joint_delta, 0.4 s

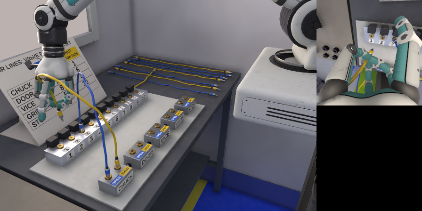R joints -17 52 73 15 56 148, 670 251 1042, -7 21 -98, -76 -64 -8, 0, tips 0 -6 132, 88 -29 145, 3 4 131, -8 8 134, -89 -29 145. Torso joints 840. Base. Camera 56 757 1442, 42 -77 -47, -88 -47 -1

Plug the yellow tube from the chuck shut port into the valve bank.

R501557494513446479500t500514486i500500500m493490489r513486486l499500500 B500500500
